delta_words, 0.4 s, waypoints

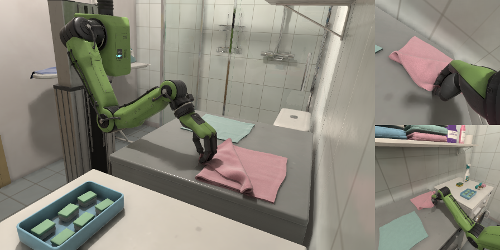R 69 357 687, 6 100 -4, 79 -8 -61, 0, tips 16 44 121, 20 60 124, 4 59 123, -12 58 122. Camera 1220, 2 35 94, 100 -5 0

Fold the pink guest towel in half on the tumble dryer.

R left 1 down 6 tipleft 1 close 1t504529484i500479492m501491497r500497500
